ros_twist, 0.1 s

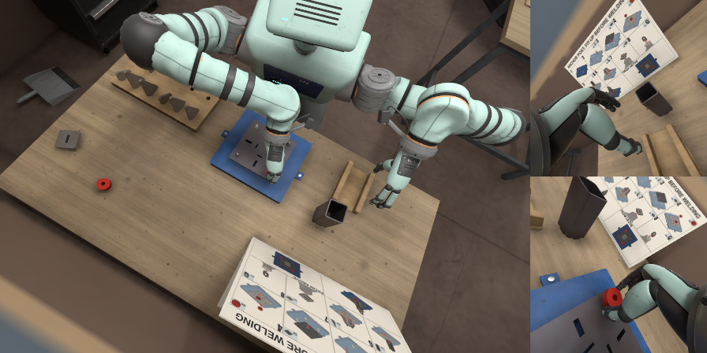R 463 40 60, 0 0 -100, 97 23 0, 22, tips 14 16 105, 12 65 105, 5 37 59. L 448 276 182, 0 0 -100, -99 -13 0, 68, tips 13 1 104, 17 -79 105, 3 -80 105. Base. Camera 696 20 690, -32 1 -95, -33 94 12

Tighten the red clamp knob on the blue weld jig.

right_twist: {linear: {x: 0.000, y: 0.000, z: 0.000}, angular: {x: 0.00, y: 0.00, z: 0.00}}
right_gripper: {position: 0.019}
right_thumb: {thumb_x: -0.071, thumb_y: 0.035, thumb_z: 0.000}
right_index: {index_x: 0.064, index_y: -0.031, index_z: 0.000}
right_middle: {middle_x: 0.000, middle_y: 0.000, middle_z: 0.000}
left_twist: {linear: {x: 0.000, y: 0.000, z: 0.000}, angular: {x: 0.00, y: 0.00, z: 0.00}}
left_gripper: {position: 0.068}
left_thumb: {thumb_x: 0.000, thumb_y: 0.000, thumb_z: 0.000}
left_index: {index_x: 0.000, index_y: 0.000, index_z: 0.000}
left_middle: {middle_x: 0.000, middle_y: 0.000, middle_z: 0.000}
cmd_vel: {linear: {x: 0.000, y: 0.000}, angular: {z: 0.00}}
